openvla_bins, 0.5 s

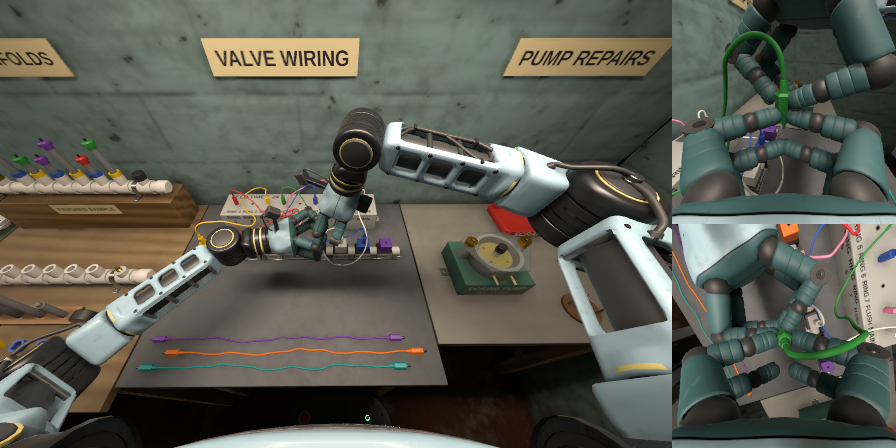R -10 10 490, -20 58 79, 32 -73 61, 10, tips 19 -12 109, 19 14 110, -19 12 109, -19 -12 109. L -12 15 505, 98 -15 13, 20 72 -66, 3, tips 19 9 108, 19 -10 108, -19 -5 108, -19 4 108. Base. Head 0 49. Camera 590, 0 -66 -75

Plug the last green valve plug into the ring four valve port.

128 128 128 128 128 128 8 128 131 126 128 123 124 128 122 124 128 134 124 128 128 128 128 128 128 0 128 128 128 128 128 128 128 128 128 128 128 128 128 128 128 128 128
